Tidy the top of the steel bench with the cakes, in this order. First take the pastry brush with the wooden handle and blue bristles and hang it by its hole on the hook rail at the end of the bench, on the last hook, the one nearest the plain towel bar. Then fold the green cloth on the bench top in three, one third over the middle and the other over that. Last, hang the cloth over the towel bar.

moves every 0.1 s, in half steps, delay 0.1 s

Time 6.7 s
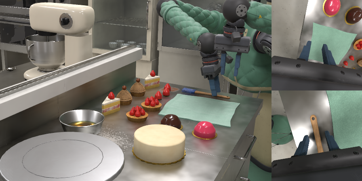C519 R588630630523597489456500410046e543552757 L580588559500600500407500537032e698567591

R501508503500500500500
R502508501
R502508501
R502496504
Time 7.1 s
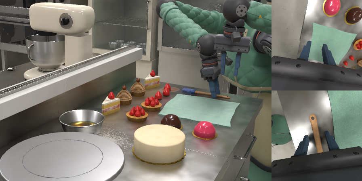C519 R588632630523597489456500410046e543554757 L580588559500600500407500537032e698567591

hold
hold
hold
hold
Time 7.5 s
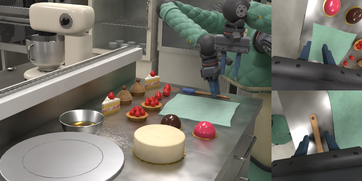C519 R588632630523597489456500410046e543554757 L580588559500600500407500537032e698567591

hold
R502496501500500500460
R502498501500500500460
R501498503500500500460
R501496503500500500471
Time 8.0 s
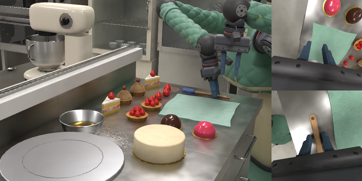C519 R588632630523597489456500410018e543554757 L580588559500600500407500537032e698567591

hold
hold
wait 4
R502480504500496500500
R502460504500492500500
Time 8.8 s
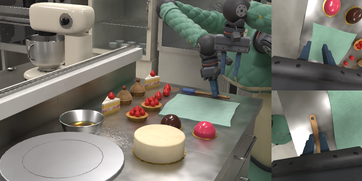C519 R588631630524597489457500410016e543554757 L580588559500600500407500537032e698567591

R501438503499486502500
R501420503499480502500e516484487
R499406509500470500500e516484487
R498408518500460500500e512492489
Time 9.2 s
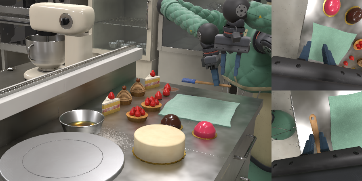C519 R588617630524597491469499405016e544550758 L580588559500600500407500537032e698567591

R493428536500442500500e502506494
R487452554502428501500e493518500
R486474568502418501500e486526507
R483488578503408499500e484526509
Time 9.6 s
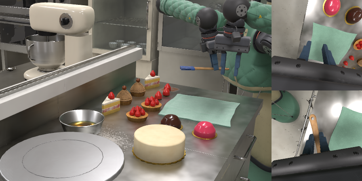C519 R586604639525597503515499401016e543548761 L580588559500600500407500537032e698567591

R483492583503404499500e482526512
R481492581502404501500e481526514
R482492580502404501500e484520513
R482494580502404501500e484502523
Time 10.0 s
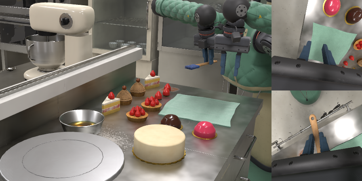C519 R581602656516597519577500436016e537551767 L580588559500600500407500537032e698567591

R483494583502402501500e490472532
R481492581502406501500e496448541
R481494579500406500500e493454546
R477496576500404500500e482482548
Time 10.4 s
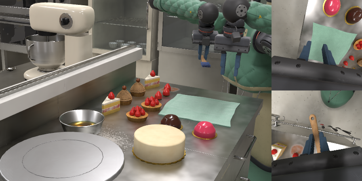C519 R577601673498597525600500505016e533544777 L580588559500600500407500537032e698568591

R473500571502404501500e486472553
R471504565502406501500e485476555
R471506565500404500500e472504563
R472508563500406500500e463528569
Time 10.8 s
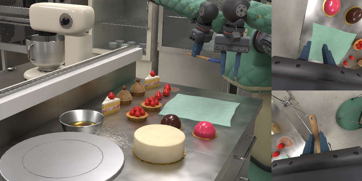C519 R571602688481597518571500570016e529537791 L580588559500600500407500537032e698567591

R469506564500404500500e461538575
R469508564500404500500e461544582
R470508562500406500500e463546591
R470508562500408500500e467548596
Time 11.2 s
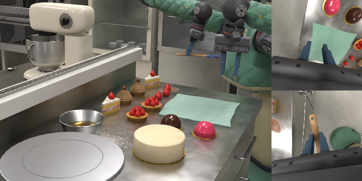C519 R564605702474597501505501600016e521543811 L580588559500600500407500537032e698567591

R469512561500410500500e471556596
R469520554500416500500e475560594
R462540542499428502500
R461560529498446503500
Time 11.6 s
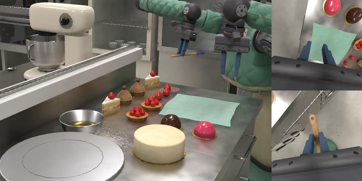C519 R556609714479596484442501582016e514553834 L580588559500600500407500537032e698568591

R462572518495460504500
R462574510495472504500
R464574507495478504500 L503496502
R464574507495480504500e495556525
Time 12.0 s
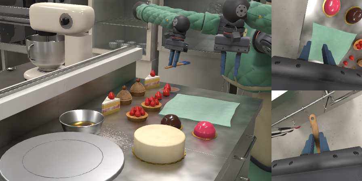C519 R547625717482595476422501562016e511568847 L580588559500600500407500537032e698568591

R464576507495480504500
R464572507495480504500
R466570504495482504500e498574521
R467566502496486502500e497574515
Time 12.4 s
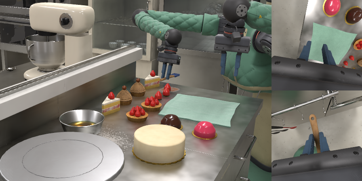C519 R539642718483594470413500549016e511580854 L580588559500600500407500537032e698568591

R471558500 L501496503
R476548496499498502500
R483538496
R485526497
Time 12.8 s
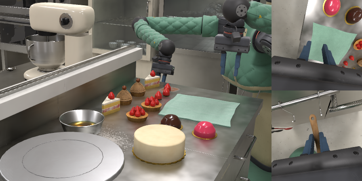C519 R533655717484593468411500545016e511591857 L580588559500600500407500537032e698568591

R493514500
R499502502
hold
hold
R499498502500498500500
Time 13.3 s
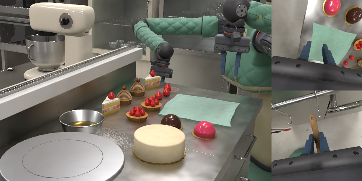C519 R531658717484593468411500545016e511594857 L580588559500600500407500537032e698568591

R495500504
R492500504
R491500503501500498500
R489500505
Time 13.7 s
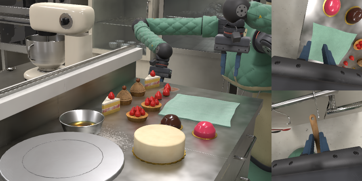C519 R530659717484593468410500544016e511594857 L580588559500600500407500537032e698568591

R491500506502500501500
R492502504
R493504503500500500500
R492504504
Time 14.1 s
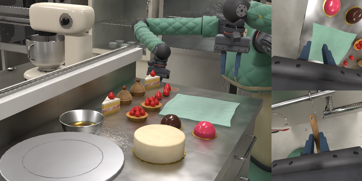C519 R528660717484594469410500544016e511594858 L580588559500600500407500537032e698568591

R492504504
R495504504499500502500
R499506502
R502508501496500502500
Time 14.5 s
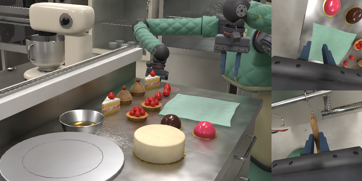C519 R526662718484593468410500544016e511595859 L580588559500600500407500537032e698568591

R502508501
R501508503497500501500
R502508501497500501500
R502508501497500501500
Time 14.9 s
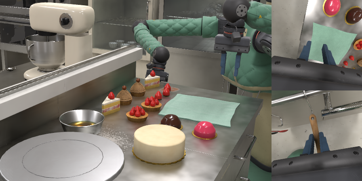C519 R526664718483593466410500544016e511597859 L580588559500600500407500537032e698568591

R502508501497500501500
R501508503
R501506503499500502500
R502506501496500502500
